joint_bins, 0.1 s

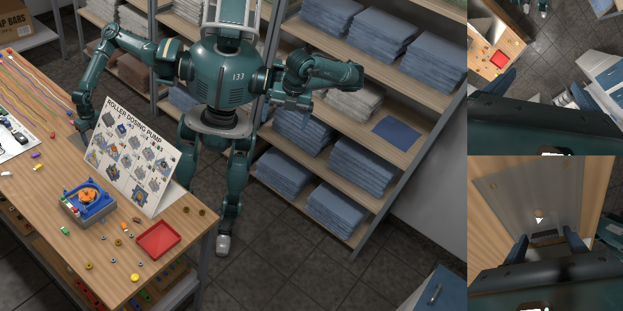R joints 98 126 -130 111 -95 57 107, 164 -508 884, 11 18 -98, -84 54 0, 70. L joints 141 42 -102 85 127 -115 48, 397 232 1390, 0 0 -100, 0 100 0, 110. Torso joints 498. Base. Camera 1362 120 2206, -69 -1 -72, -15 98 12

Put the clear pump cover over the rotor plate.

128 128 128 128 128 128 128 98 128 128 128 128 128 128 128 255 128 128 128 128
